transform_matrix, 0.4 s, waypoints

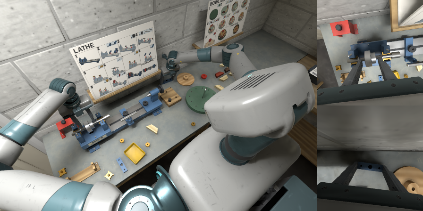R 729 -339 15, 21 -3 -98, -13 -99 0, 85. L 590 281 190, -1 0 -100, 1 -100 0, 54. Base. Camera 49 220 926, 47 -34 -82, -57 -82 1
right matrix: 0.969 -0.129 0.211 0.729 -0.126 -0.992 -0.026 -0.339 0.212 -0.001 -0.977 0.015; gripper: 0.085
left matrix: 1.000 0.012 -0.007 0.590 0.012 -1.000 -0.001 0.281 -0.007 0.001 -1.000 0.190; gripper: 0.054
base: 0.000 0.000 0.000

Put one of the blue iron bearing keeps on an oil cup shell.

right matrix: 0.969 -0.129 0.209 0.729 -0.127 -0.992 -0.025 -0.338 0.210 -0.002 -0.978 0.015; gripper: 0.075
left matrix: 0.974 0.228 -0.005 0.574 0.228 -0.974 -0.001 0.328 -0.005 0.000 -1.000 0.220; gripper: 0.044
